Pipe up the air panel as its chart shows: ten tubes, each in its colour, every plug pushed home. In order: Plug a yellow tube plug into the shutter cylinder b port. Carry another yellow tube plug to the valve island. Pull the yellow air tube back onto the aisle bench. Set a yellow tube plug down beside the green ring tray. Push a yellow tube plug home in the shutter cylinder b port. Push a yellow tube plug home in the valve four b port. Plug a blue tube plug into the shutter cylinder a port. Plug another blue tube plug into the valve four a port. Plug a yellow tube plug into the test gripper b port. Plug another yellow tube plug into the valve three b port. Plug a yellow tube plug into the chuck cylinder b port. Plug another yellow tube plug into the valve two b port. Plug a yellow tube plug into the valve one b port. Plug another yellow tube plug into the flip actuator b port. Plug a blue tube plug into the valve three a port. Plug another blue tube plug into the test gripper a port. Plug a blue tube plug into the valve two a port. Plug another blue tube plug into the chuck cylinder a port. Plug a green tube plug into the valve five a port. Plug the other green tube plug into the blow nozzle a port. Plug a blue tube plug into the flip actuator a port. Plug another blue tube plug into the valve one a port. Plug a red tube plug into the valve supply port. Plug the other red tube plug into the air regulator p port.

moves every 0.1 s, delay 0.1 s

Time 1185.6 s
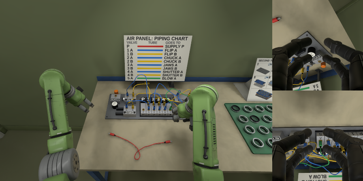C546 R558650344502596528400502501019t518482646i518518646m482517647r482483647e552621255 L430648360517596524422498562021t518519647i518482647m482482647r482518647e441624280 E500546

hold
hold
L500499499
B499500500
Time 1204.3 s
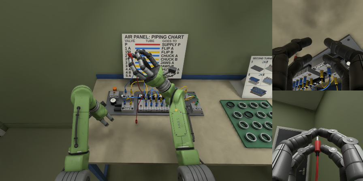C546 R501568360432429517532492594000t518495646i518507646m482511647r482487647e549631272 L459664350518596519431498572021t518519647i518482647m482482647r482518647e451634268 E500546

L526513497
L526513497500502500500
L525513498
L525514498500501500500
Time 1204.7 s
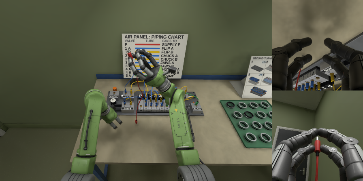C546 R501568360432429517532492594000t518495646i518507646m482511647r482487647e549631272 L469669349517597518433498574021t518519647i518482647m482482647r482518647e454636267 E500546

L525514498500501500500
L525514498500501500500
L523514498500501500500
L521513498
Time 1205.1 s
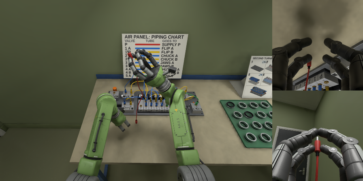C546 R501568360432429517532492594000t518495646i518507646m482511647r482487647e549631272 L480676349517597517434499575021t518519647i518482647m482482647r482518647e457638267 E500546

L517510499
L512507499
L507503499
hold
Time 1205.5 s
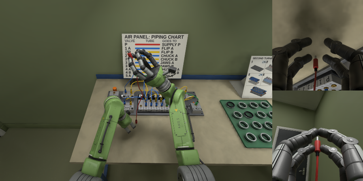C546 R501568360432429517532492594000t518495646i518507646m482511647r482487647e549631272 L486680349517597517434498575021t518519647i518482647m482482647r482518647e458639267 E500546

hold
hold
L501500500499500500500
L503501502498500500500
L506502504498500500500
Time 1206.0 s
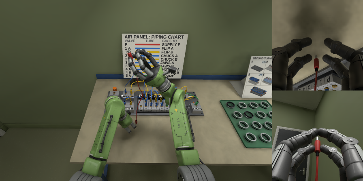C546 R501568360432429517532492594000t518495646i518507646m482511647r482487647e549631272 L487680349517597516434499575021t518519647i518482647m482482647r482518647e459639267 E500546

L508502505498500500500
L509502506498500500500
L508502505498501500500
L507501505
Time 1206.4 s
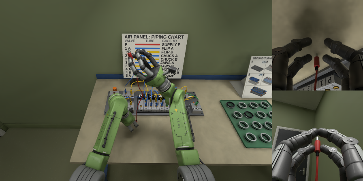C546 R501568360432429517532492594000t518495646i518507646m482511647r482487647e549631272 L490681352517598513434502575021t518519647i518482647m482482647r482518647e460637271 E500546

L507500505500500499500
L507500505
L507500505
L506500504
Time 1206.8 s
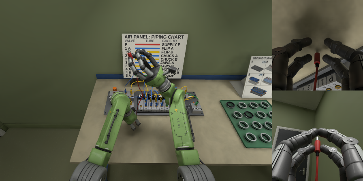C546 R501568360432429517532492594000t518495646i518507646m482511647r482487647e549631271 L493682354518598512434503575021t518519647i518482647m482482647r482518647e462636274 E500546

L504500503
L502499501500500500500
hold
hold
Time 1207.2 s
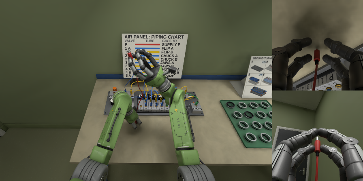C546 R501568360432429517532492594000t518495646i518507646m482511647r482487647e549631271 L495682356518598512434503575021t518519647i518482647m482482647r482518647e463636276 E500546

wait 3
Lt500497500i500503500m500503500r500497500
L501499498t500495500i500506500m500505500r500495500
Lt500495500m500505500r500495500
L500499499t500495500i500506500m500505500r500495500
Lt500495500i500506500m500505500r500495500
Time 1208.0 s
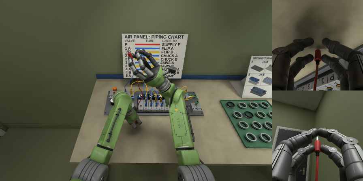C546 R501568360432429517532492594000t518495646i518507646m482511647r482487647e549631271 L495682355518598512434503575012t518514647i518486647m482486647r482514647e463636276 E500546

Lt500495500i500506500m500501500r500499500
Lt500495500i500506500
Lt500495500i500505500
Lt500498499i500504498m500507498r500493498
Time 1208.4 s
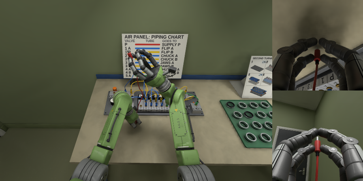C546 R501568360432429517532492594000t518495646i518507646m482511647r482487647e549631272 L495682356518598512434503575000t518508647i518493647m482487647r482513647e463636276 E500546

Lt500497497i500506496m500510496r500490496
hold
Lt500497498r500491497
Lm500508497
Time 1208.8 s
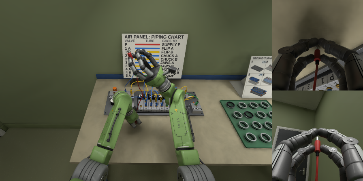C546 R501568360432429517532492594000t518495646i518507646m482511647r482487647e549631271 L495682355518598512434503575000t518507646i518495646m482488647r482512647e463636276 E500546

hold
hold
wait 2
R501502498501501498500 L498497499
R503505498502503495500 L496494499501499500500
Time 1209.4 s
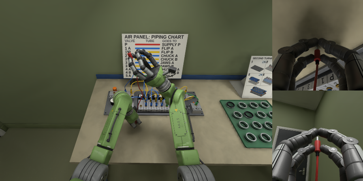C546 R501568360432429517532492594000t518495646i518507646m482511647r482487647e549631271 L495682355518598512434503575000t518507646i518495646m482488647r482512647e463636276 E500546

R506508498503505491500 L494492500
R508510498503506489500 L493490500501498500500
R509512498504507488500 L491488501501498499500
R509513498505508487500 L490488501501498499500
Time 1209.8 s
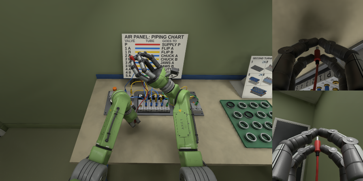C546 R503573360425438520538484591000t518495646i518507646m482511647r482487647e551632269 L492679356518597514433502574000t518507646i518495646m482488647r482512647e462635276 E500546

R508512498505508486500 L489487501501498500500
R508513498505507486500 L489487501501497500500
R508512498505507487500e505496496 L489486502501497500500e498499501
R507512498506507487500 L489487502501497500500
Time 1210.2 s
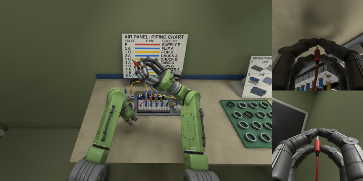C546 R506578360417450524543471586000t518495646i518507646m482511647r482487647e553632268 L488674357518597516431501572000t518507646i518495646m482488647r482512647e461634275 E500546

R507512498506506487500 L489488502500497500500
R506511498507506487500 L488488502500497500500
R505511498507506486500 L487488502500497501500
R504511498507506486500 L487488502501497501500
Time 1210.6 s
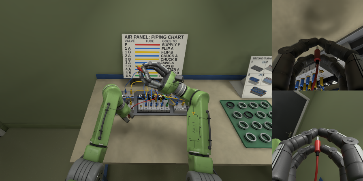C546 R509584360412463529544456578000t518495646i518507646m482511647r482487647e554631266 L484669358518597517427501569000t518507646i518495646m482488647r482512647e459634276 E500546

R504511498507506487500 L487489502500496500500
R503511498508505488500 L487489502500496500500
R503511498509505488500 L487489503500497501500
R503511498509505487500 L487489503501497501500
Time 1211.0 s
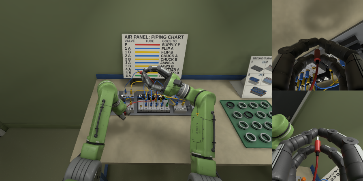C546 R510590359409477533540440569000t518495646i518507646m482511647r482487647e555631264 L479665359516597518424500565000t518507646i518495646m482488647r482512647e458632277 E500546

R503511498509504487500 L486490503501497500500
R502510498509504487500 L486490503500497500500
R502510498509504487500 L486490503500496501500
R502510498509504488500 L486490503500496501500
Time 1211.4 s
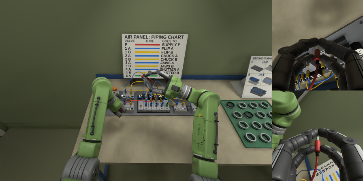C546 R512595359408489537532425557000t518495646i518507646m482511647r482487647e555632263 L473661360515597520421500562000t518507646i518495646m482488647r482512647e457630279 E500546

R502510498509503488500 L487490503500496500500
R502510498510503488500 L486490504500495500500
R502509498510503487500 L486491504501495500500
R502510498509503487500 L487490505501495500500
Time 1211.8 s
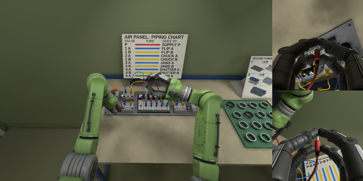C546 R512600359409500541520413545000t518495646i518507646m482511647r482487647e555632262 L467657362513597520417499557000t518507646i518495646m482488647r482512647e455628280 E500546

R502509497510502487500 L487490505500494500500
R502509497510502488500 L487491505500493501500
R502509498509502488500 L487492505500492501500
R501510498509502487500 L488491506500491500500
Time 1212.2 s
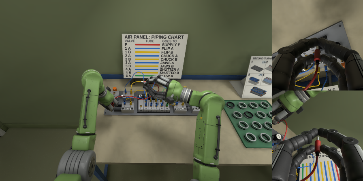C546 R513605358411511545505405531000t518495646i518507646m482511647r482487647e555633260 L462653364511597522413499549000t518507646i518495646m482488647r482512647e454625282 E500546

R501509498509501487500 L488492507500491500500
R501509498509501487500 L489493507500491500500
R501509498509501486500 L490494507501491500500
R500509498508501486500 L491494506501492500500
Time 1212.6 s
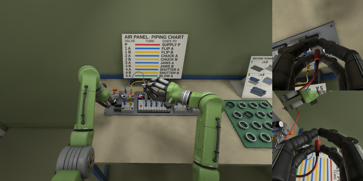C546 R514610358415520549487403519000t518495646i518507646m482511647r482487647e554634258 L457650367508597523407499538000t518507646i518495646m482488647r482512647e453623285 E500546

R500509498508501486500 L492495505500493500500
R501509498508501486500 L494495505500494500500
R501510498508500486500 L495497504500495500500
R500509498507500486500 L496498502500496500500
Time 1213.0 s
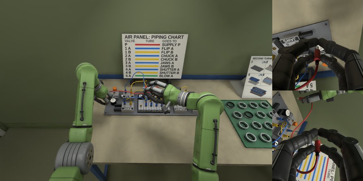C546 R514614358421531554468406508000t518495646i518507646m482511647r482487647e553635257 L454648370506597524404499528000t518507646i518495646m482488647r482512647e452621287 E500546

R499510499506500485500
R500510499506500485500
R500510498506500485500 L500499499
R499509498505500485500
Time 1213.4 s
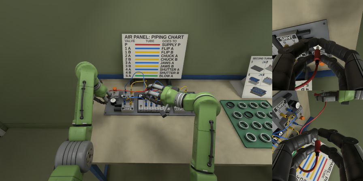C546 R515620358430543557447415498000t518495646i518507646m482511647r482487647e552636255 L453648370505597524403499524000t518507646i518495646m482488647r482512647e452621288 E500546

R499510498504501485500
R499510499503501485500
R499511499502501484500
R498509499502502484500
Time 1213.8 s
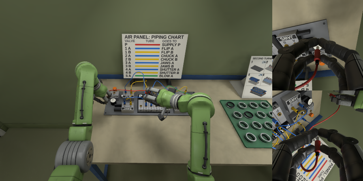C546 R515625358440552560432427494000t518495646i518507646m482511647r482487647e552636255 L453648371505597524403499524000t518507646i518495646m482488647r482512647e452620288 E500546

R498510499501503484500
R498510499500503484500
R498509499499503485500
R498510500498504485500
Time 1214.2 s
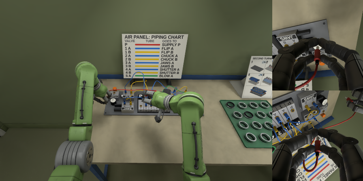C546 R515630358455564563416445496000t518495646i518507646m482511647r482487647e550636255 L453648371505597524403499524000t518507646i518495646m482488647r482512647e452621288 E500546

R498510500497505485500
R498510500496505485500
R497510500495505486500
R497511501494505486500
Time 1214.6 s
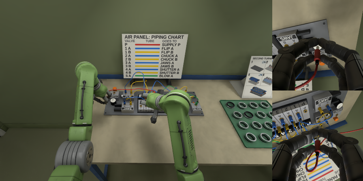C546 R515635359474574562407464503000t518495646i518507646m482511647r482487647e547634258 L453648371505597524403499524000t518507646i518495646m482488647r482512647e452621288 E500546

R497511501492505487500
R498511501491505488500
R498510502490505489500
R498511502489504490500
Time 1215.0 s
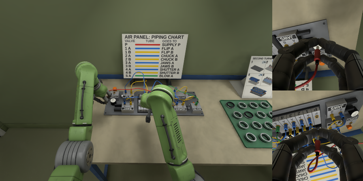C546 R514640359493583555402484513000t518495646i518507646m482511647r482487647e543631264 L453648371505597524403499524000t518507646i518495646m482488647r482512647e452621288 E500546

R497510501489504491500
R498510501490504493500
R498508501491503495500
R499505500493502497500
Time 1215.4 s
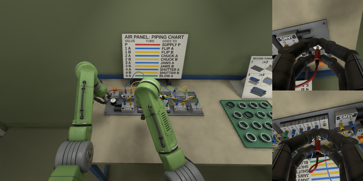C546 R514645360507591541402499520000t518495646i518507646m482511647r482488647e538626271 L453648370505597524403499524000t518507646i518495646m482488647r482512647e452621288 E500546

hold
hold
hold
hold
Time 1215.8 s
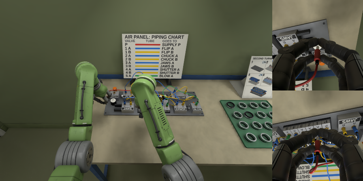C546 R514647360511593535402503522000t518495646i518507646m482511647r482488647e537624274 L453648370505597524403499524000t518507646i518495646m482488647r482512647e452621288 E500546

L501499499
L502499499
hold
hold
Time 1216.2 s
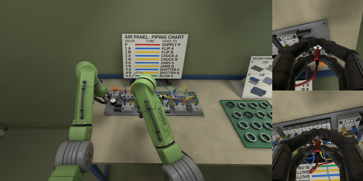C546 R514647360511593535402503522000t518495646i518507646m482511647r482488647e537624274 L453648370505597524403499524000t518507646i518495646m482488647r482512647e452620288 E500546

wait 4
R497502501500502500500
R494505502501505499500
R490507504502507499500
R488509505503508499500
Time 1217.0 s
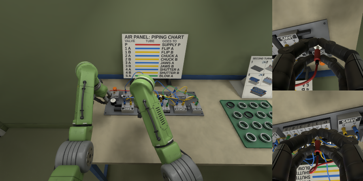C546 R512648361512593535403503525000t518495646i518507646m482511647r482488647e536624275 L453648370505597524403499524000t518507646i518495646m482488647r482512647e452620288 E500546

R487510507503509498500
R488510508503509498500
R489511509503509499500
R491512508503508499500
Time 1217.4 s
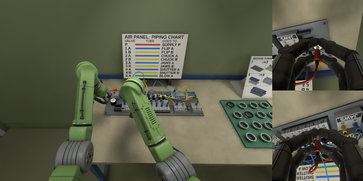C546 R507653365520591536408505538000t518495646i518507646m482511647r482488647e531624278 L453648370505597524403499524000t518507646i518495646m482488647r482512647e452620288 E500546

R493512509503507499500
R494513510502505499500
R497513511501503500500
R500512512
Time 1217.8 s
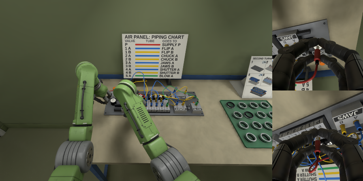C546 R504658369525590537412505546000t518495646i518507646m482511647r482488647e528623280 L453648370505597524403499524000t518507646i518495646m482488647r482512647e452620288 E500546

R503510513501500500500
R505509513
R506510513
R507510512
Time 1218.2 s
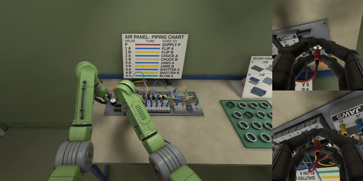C546 R505663374525589537412505548000t518495646i518507646m482511647r482488647e527623284 L453648370505597524403499524000t518507646i518495646m482488647r482512647e452620287 E500546

R505511509
R504513505
R502511502
R501508500
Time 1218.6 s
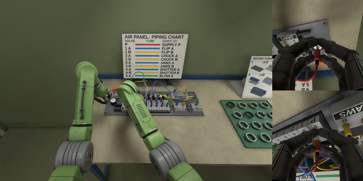C546 R507669379525589537412505547000t518495646i518507646m482511647r482488647e528624286 L453648370505597524403499524000t518507646i518495646m482488647r482512647e452620287 E500546

R501504499
hold
hold
hold
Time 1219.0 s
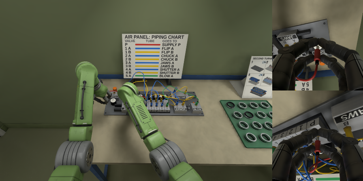C546 R507670379525589537412505547000t518495646i518507646m482511647r482488647e528625286 L453648370505597524403499524000t518507646i518495646m482488647r482512647e452620287 E500546

R500500499
R500501499
R500502499
R501503499
R501504499
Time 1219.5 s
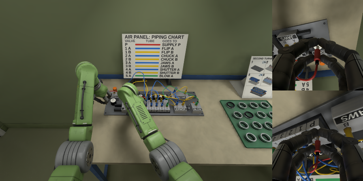C546 R507671379525589537412505547000t518495646i518507646m482511647r482488647e528625286 L453648370505597524403499524000t518507646i518495646m482488647r482512647e452620287 E500546

R501504499
R500504499
R500503498
hold
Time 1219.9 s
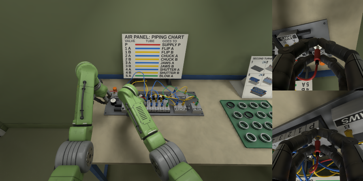C546 R507673379525589537412505547000t518495646i518507646m482511647r482488647e528625286 L453648370505597524403499524000t518507646i518495646m482488647r482512647e452620288 E500546

R501502499
hold
R501501499
hold
